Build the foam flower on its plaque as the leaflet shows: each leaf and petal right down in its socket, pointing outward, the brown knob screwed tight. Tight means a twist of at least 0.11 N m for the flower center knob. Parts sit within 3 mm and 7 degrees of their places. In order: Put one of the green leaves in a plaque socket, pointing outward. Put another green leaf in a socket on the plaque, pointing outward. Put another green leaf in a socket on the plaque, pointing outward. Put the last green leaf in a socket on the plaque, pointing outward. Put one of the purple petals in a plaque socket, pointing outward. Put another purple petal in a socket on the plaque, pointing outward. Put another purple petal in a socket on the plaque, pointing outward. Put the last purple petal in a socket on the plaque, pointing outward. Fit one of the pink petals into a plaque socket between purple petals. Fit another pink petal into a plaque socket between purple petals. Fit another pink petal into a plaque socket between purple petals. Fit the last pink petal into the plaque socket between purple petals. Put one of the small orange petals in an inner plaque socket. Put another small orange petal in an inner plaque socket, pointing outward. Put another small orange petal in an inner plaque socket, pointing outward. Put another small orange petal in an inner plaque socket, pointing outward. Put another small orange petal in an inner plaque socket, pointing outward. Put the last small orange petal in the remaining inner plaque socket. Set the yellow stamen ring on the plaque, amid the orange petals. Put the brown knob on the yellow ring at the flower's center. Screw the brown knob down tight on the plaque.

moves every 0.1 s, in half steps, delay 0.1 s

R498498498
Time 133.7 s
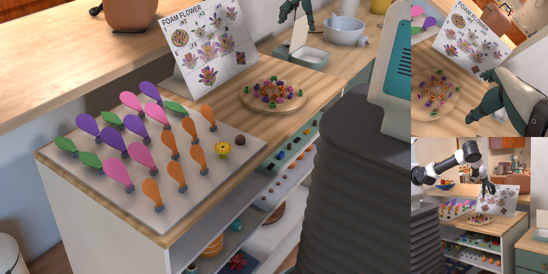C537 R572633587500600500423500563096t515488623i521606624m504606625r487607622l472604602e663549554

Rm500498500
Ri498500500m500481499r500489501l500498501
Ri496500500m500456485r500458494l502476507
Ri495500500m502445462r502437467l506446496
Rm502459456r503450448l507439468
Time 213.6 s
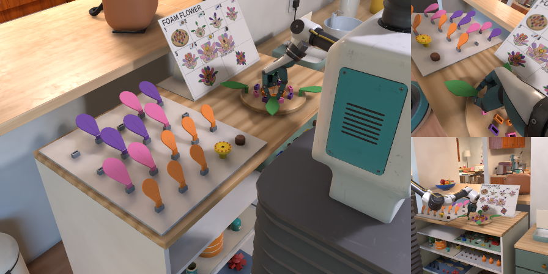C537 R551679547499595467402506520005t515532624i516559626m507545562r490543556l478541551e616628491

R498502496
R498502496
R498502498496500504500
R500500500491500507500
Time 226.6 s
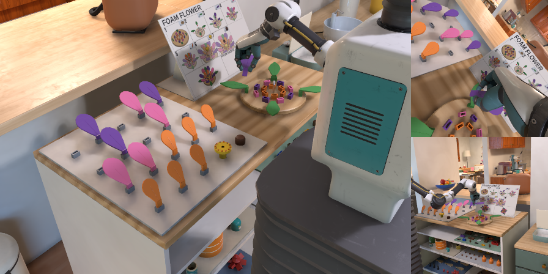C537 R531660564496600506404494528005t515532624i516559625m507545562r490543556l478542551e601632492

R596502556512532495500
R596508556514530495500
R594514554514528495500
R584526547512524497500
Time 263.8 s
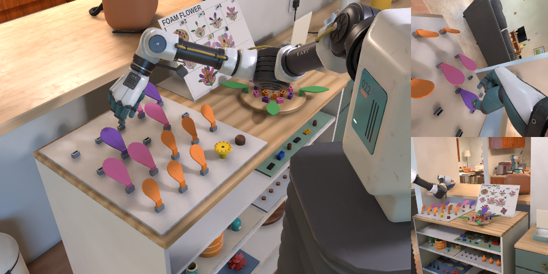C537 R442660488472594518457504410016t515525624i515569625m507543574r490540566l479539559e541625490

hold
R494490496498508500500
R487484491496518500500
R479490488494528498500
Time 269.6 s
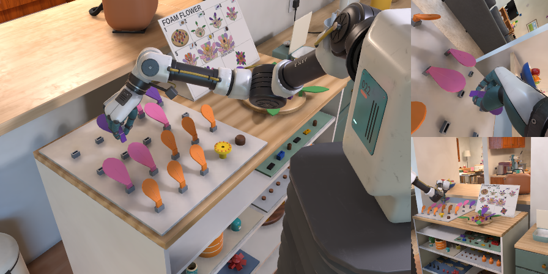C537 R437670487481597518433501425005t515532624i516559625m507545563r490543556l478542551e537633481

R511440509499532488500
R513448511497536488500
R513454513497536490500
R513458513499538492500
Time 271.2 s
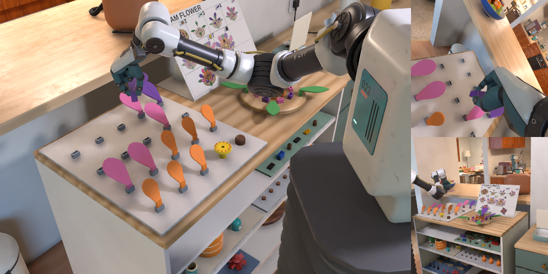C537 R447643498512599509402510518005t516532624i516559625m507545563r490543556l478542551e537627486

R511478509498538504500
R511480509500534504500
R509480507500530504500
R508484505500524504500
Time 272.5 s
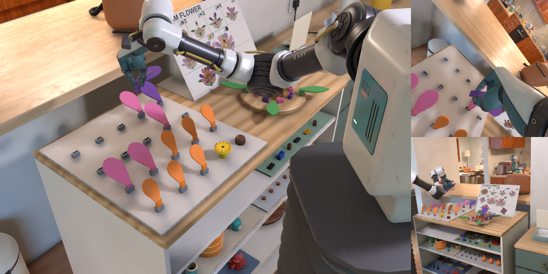C537 R449638501510599503415506552005t516532624i516559625m507545563r490543556l478542551e537627486

B504506458
B505508446
Rt500507498 B506509436
B506510429
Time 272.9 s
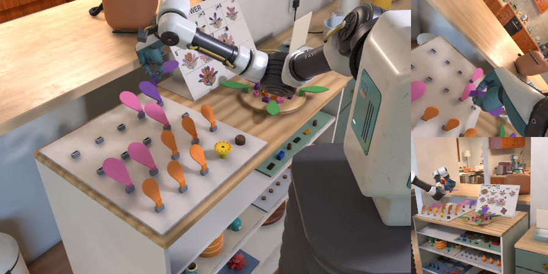C537 R463638513510599502421506562005t516532624i516559625m507545563r490543556l478542551e547628488

B507511426
B507511427
B507510430
B505508439
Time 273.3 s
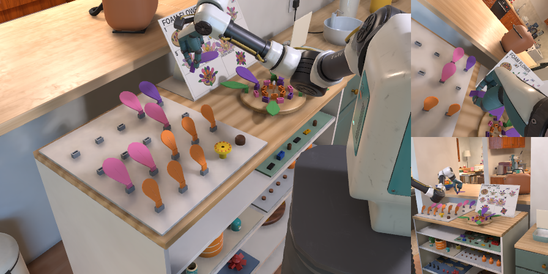C537 R491638530510599500437506577005t516532624i516559625m507545563r490543556l478542551e568627487

B505507448
B504506460
B502504474
B500501489
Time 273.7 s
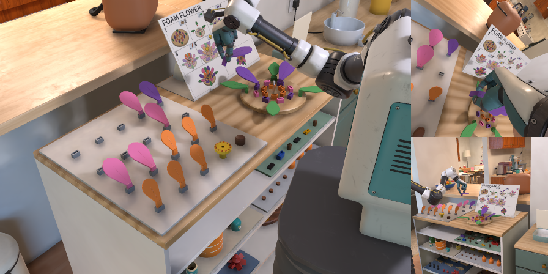C537 R513638539510599498450506586005t516532624i516559625m507545563r490543556l478542551e582627484

hold
hold
hold
hold
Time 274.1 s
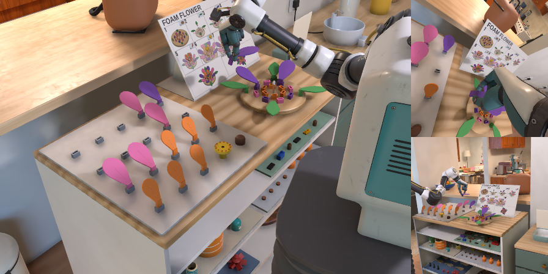C537 R516638540510599498451506587005t516532624i516559625m507545563r490543556l478542551e584627484

R514498503500506498500
R529502510498514496500
R545506520497522492500
R550508524497526492500
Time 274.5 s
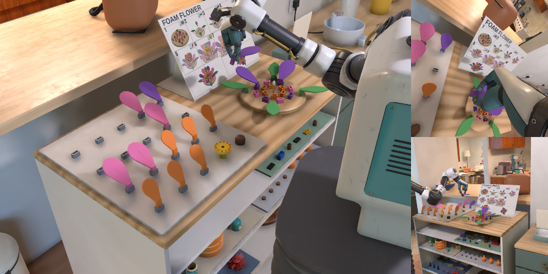C537 R517638540511599498453507588005t516532624i516559625m507545563r490543556l478542551e586626484

R558510527497532490500
R564512527497534490500
R568514526499536490500
R572516526501536490500
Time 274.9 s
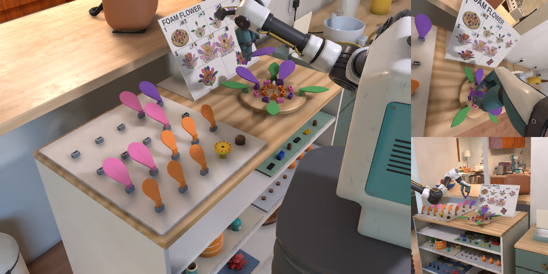C537 R530641546516598492475512596005t516532624i516559625m507545563r490543556l478542551e591623487

R572518526501538490500
R572518528501538490500
R570518528501538490500
R570520526503538490500
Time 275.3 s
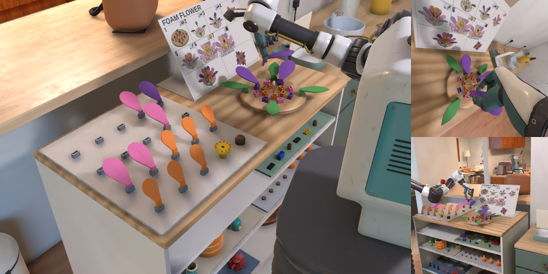C537 R544646552520597487501513599005t516532624i516559625m507545563r490543556l478542551e598619488

R570526524505538490500
R570534526505536492500
R570548526504536494500
R566560526506534495500
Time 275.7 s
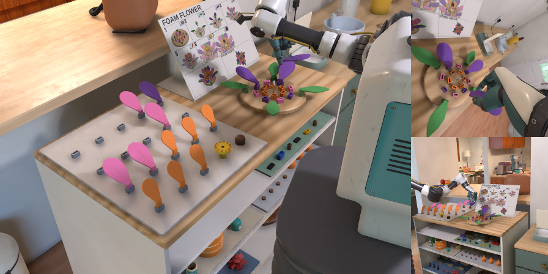C537 R558651558522596484528510596005t516532624i516559625m507545563r490543556l478542551e602617489

R552572520506528495500
R535578513504518496500t500508498i501491498
R516572505502508498500t500510497i501489497
R504560500t501512497i502488496
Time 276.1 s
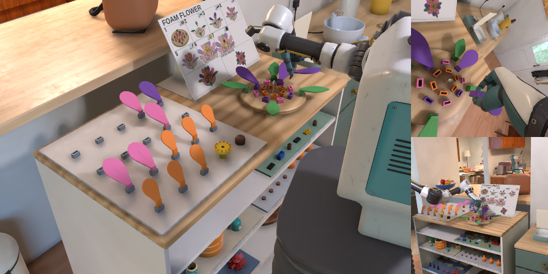C537 R569666562521596482546506589005t516532624i516559626m507545563r490543556l478542551e600622486

R498542496t501514496i502486495
R498530496t501508498i501492497
R500514496t501507498i501493498
hold
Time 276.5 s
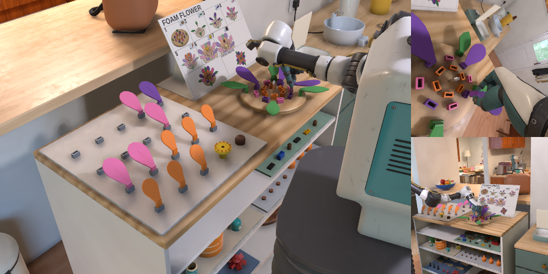C537 R570676563521596482547506588004t515532624i516558626m507545563r490543556l478542551e597627483

hold
hold
hold
R500498496502504498500
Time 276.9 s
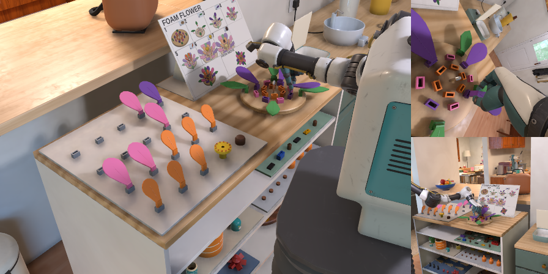C537 R570677563521596482547506588005t515532624i516559626m507545563r490543556l478542551e597628483

R500502494504506496500
R501504492
R502502494
R502500496
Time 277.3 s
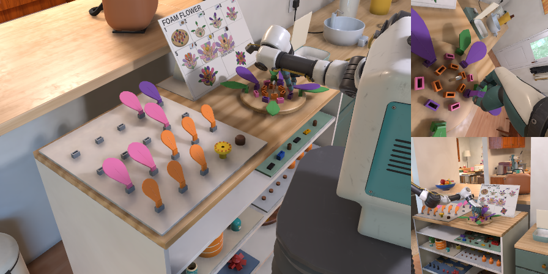C537 R570678562523596484549503587005t515532624i516559626m507545563r490543556l478542551e596629482

R502500498
R502502498500502496500
R498500500501502490500
R492500499499502482500
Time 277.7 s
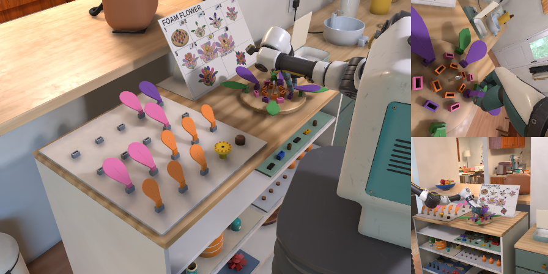C537 R571678562523596483550503587005t515532624i516559626m507545563r490543556l478542551e595629482

R488502499498500476500
R488502497498500472500t501508498i501491497
R488502497498500474500t501510497i502490496
R492500497499500484500t501508498i501492497
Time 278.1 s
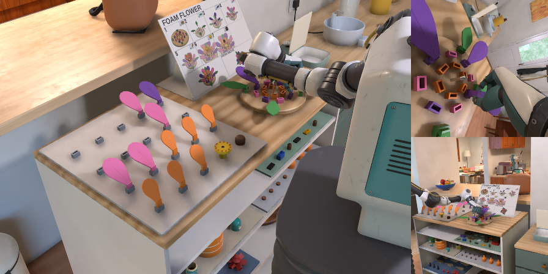C537 R569679562539590482550495586005t515532624i516559626m507545563r490543556l478542551e582632480

Ri501493498
R502496496500500498500
R502496496
Rt501507498
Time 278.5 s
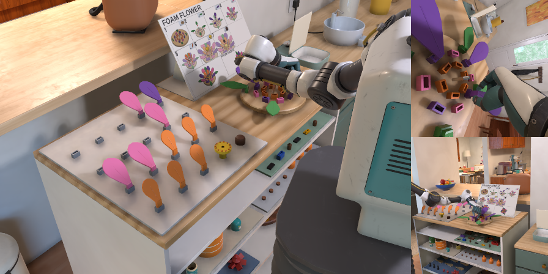C537 R569679563544588482550493586005t515532624i516559626m507545563r490543556l478542551e576632479

hold
hold
R500502498500502494500
R498508498499502490500
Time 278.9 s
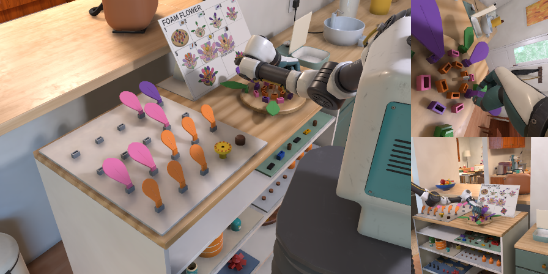C537 R569680563544588481550493586005t516532624i516559626m507545563r490543556l478542551e576632479

R498510496
R500506496500500496500
R502506496
R502504496
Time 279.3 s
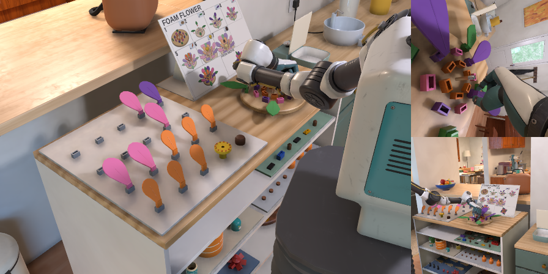C537 R568682562548586481550491586005t516532624i516559626m507545563r490543556l478542551e571631479

R502500496500500500500
hold
hold
R502496496
R504494498t501505499i501494498
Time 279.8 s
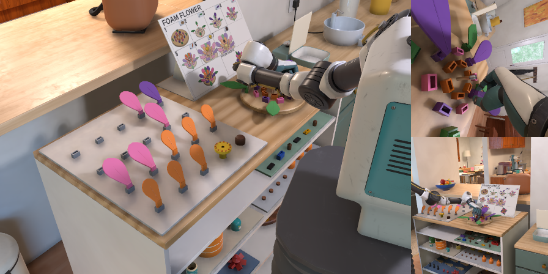C537 R568683562548586481550491586005t515532624i516559626m507545563r490543556l478542551e570631479

Rt500502500i500498500
Rt500499500i500501500
Rt500497500i499504500
Rt500496500i499505500
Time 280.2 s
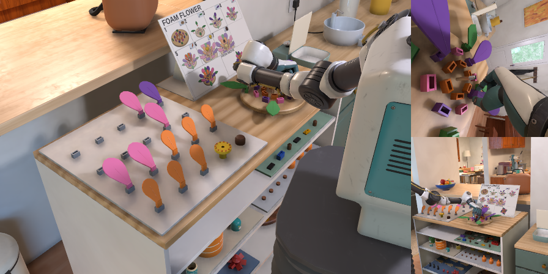C537 R569683563548586480550491586006t515531624i516559626m507545563r490543556l478542551e570631479

Rt500492500i499509500m500499505r500498504l500499504
Rt500495500m500499504r500499503l500499503
Rt500499500i500504500m499499508r500498507l501498505
Rt500501500r500500504l500500503
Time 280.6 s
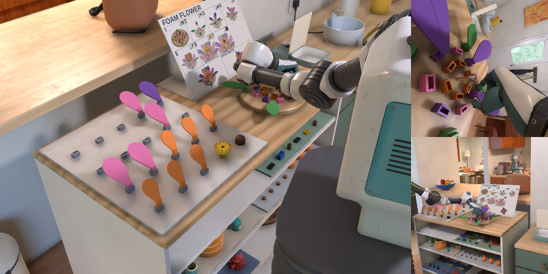C537 R569683563548586480550491586017t515524624i515568626m507544566r490542559l478541553e571631479

Rm499501504r500500504l500500503
R500492496m500500502r500500502l500500503
R496482500m500500502r500500502l500500502
R490468505m500500502
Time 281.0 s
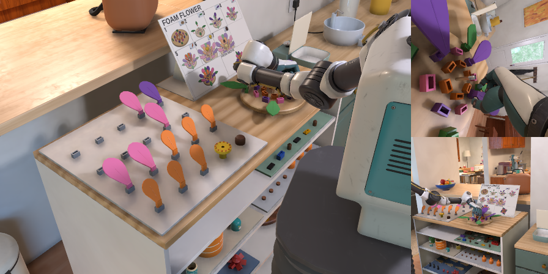C537 R569682563548586480550491586016t515525624i515569626m506543572r490541564l478540558e571631479

R483454509m500500502r500499501l501500501
R479444508r500499501
R481432510502504502500
R487422511504508504500r500500501l500499501
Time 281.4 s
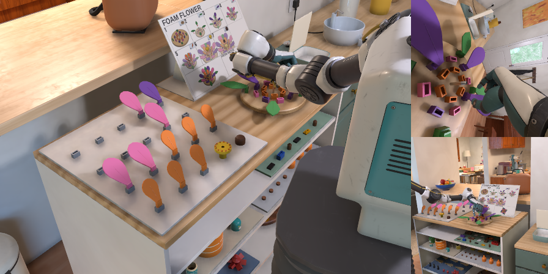C537 R565673565548586480551491586016t515525624i515569626m506543574r490540565l479540559e568628481

R509424509505518506500
R536436503507526507500
R554456496510530505500
R561480491510530503500
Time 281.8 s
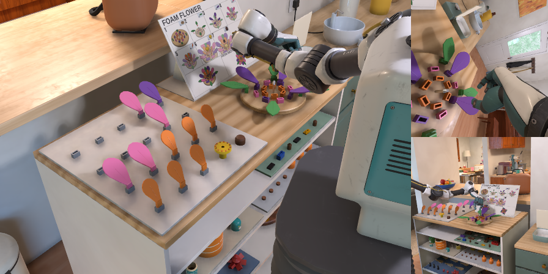C537 R568660567541588478562490578016t515525624i515569626m506543574r490540566l478539560e568623485

R557494489508526503500
R547498490506520500500
R527498492
R511496493502504500500
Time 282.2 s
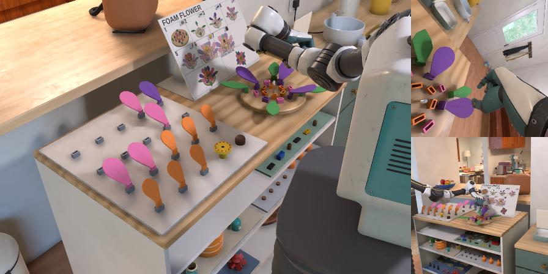C537 R578660566537590477574487566016t515525624i515569626m506543574r490540566l478539560e576622487

hold
hold
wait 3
R502498496
hold
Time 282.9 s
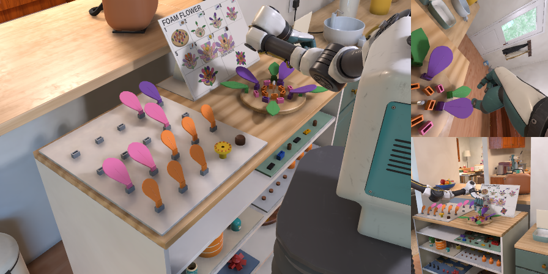C537 R578660565536590477574487566016t515525624i515569626m506543574r490540566l478539560e578623487

hold
hold
B500500502
B500498510
B501496522
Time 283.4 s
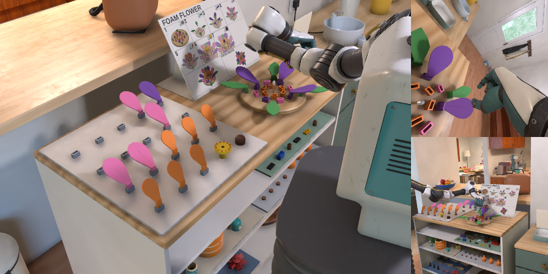C537 R578660565536590477574487566016t515525624i515569626m506543574r490540566l478539560e578623487

B502494534
B503493545
B503491555
B504490562
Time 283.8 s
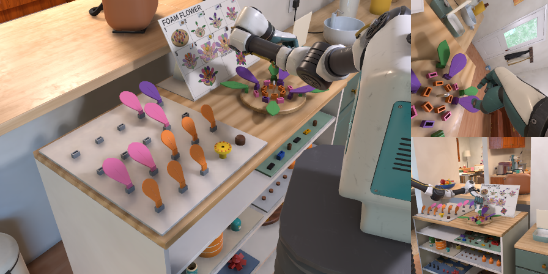C537 R561660568538590480568487573016t515525624i515569626m506543574r490540566l478539560e567623489

B504489569
B504488575
B505487579
B505487579
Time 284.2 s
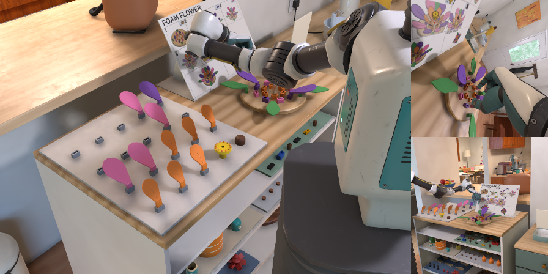C537 R522660567542590489552487585016t515525624i515569626m506543574r490540566l478539560e544623491

B505487578
B505488576
B504489572
B503490565
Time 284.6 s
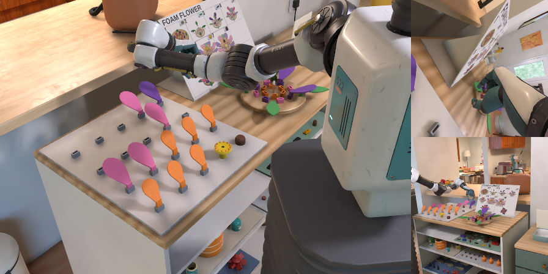C537 R483660558543590497533487593016t515525624i515569626m506543574r490540566l478539560e518623488

B503490558
B503492548
B502494537
B502496527
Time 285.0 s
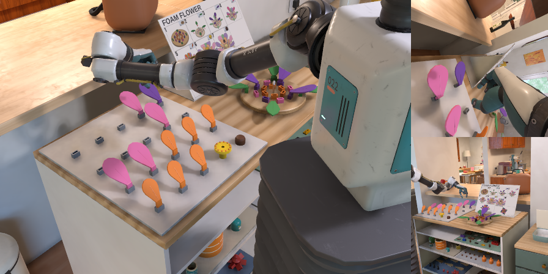C537 R448660541543590506513487598016t515525624i515569626m506543574r490540566l478539560e499623481

B501497515
hold
hold
hold
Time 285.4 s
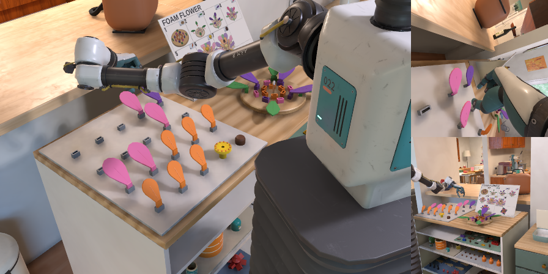C537 R439660536542590509508487599016t515525624i515569626m506543574r490540566l478539560e494623478

R504496498
hold
hold
hold
R509494507499506508500
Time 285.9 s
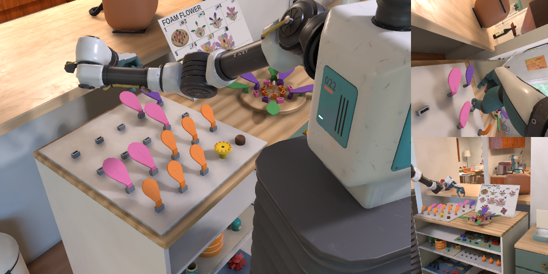C537 R440660536542590508508487599016t515525624i515569626m506543574r490540566l478539560e494623479

R517492517501514516500
R526490528500520522500
R531488533500524526500
R541488542502530530500
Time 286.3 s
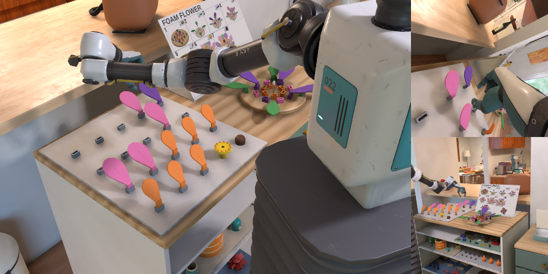C537 R441660539536593506515488598016t515525624i515569626m506543574r490540566l478539560e498622484

R546490548503536532500
R552496554505542531500
R550506552506544529500
R543530544502540524500
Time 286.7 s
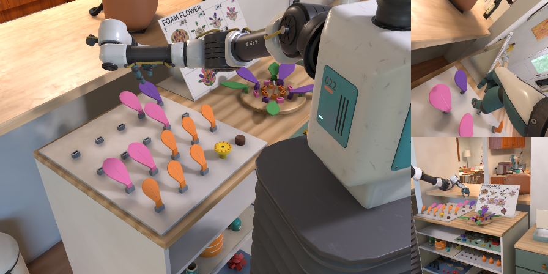C537 R449659549515599502542492591016t515525624i515569626m506543574r490540566l478539560e510614498

R533550533498532520500
R523564518497522514500
R511562507499512508500
R504550498
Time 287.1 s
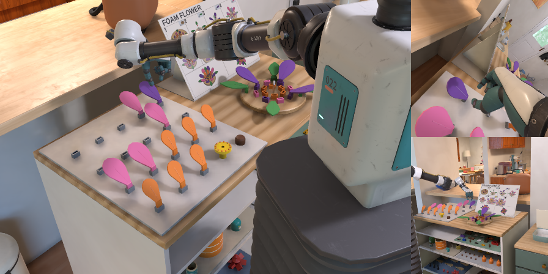C537 R455669557501600500562499579016t515525624i515569626m506543574r490540566l478539560e514612502

R502538496
R504520496
hold
R504496496
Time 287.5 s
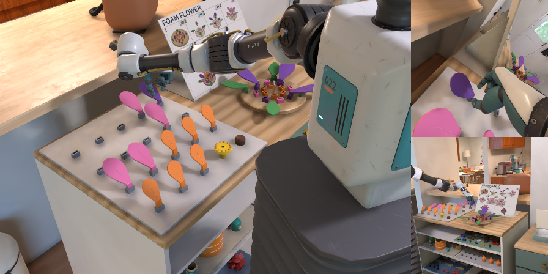C537 R455678557500600500563500577016t515525624i515569626m506543574r490540566l478539560e511618497

hold
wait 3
R502494494
hold
hold
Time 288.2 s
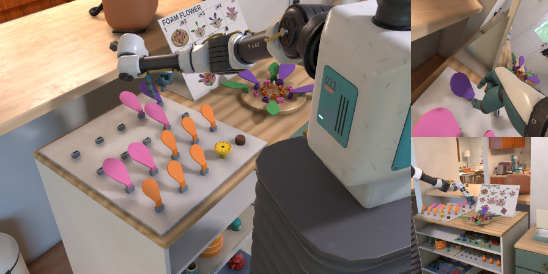C537 R455678557500600500563500577016t515525624i515569626m506543574r490540566l478539560e511618497

hold
R506502497
R508510497
R508520495498500500500
R506524495
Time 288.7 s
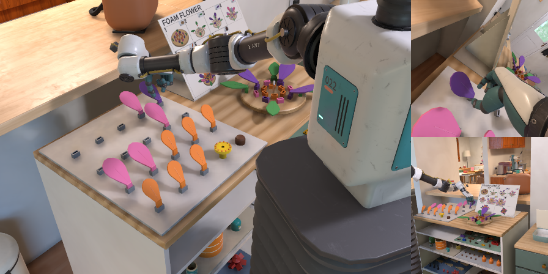C537 R456679557500600500563500577016t515525624i515569626m506543574r490540566l478539560e511618497

R504522494
R504516496
R504508496
R504502496
